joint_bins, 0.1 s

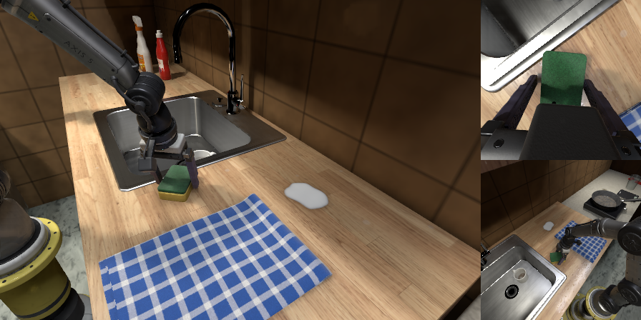R joints 15 2 20 117 23 37 -82, 344 -36 934, 17 19 -97, 76 -65 0, 78. Camera 215 -529 1320, 43 71 -56, 85 -52 0

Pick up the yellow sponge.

128 128 128 128 128 128 128 248
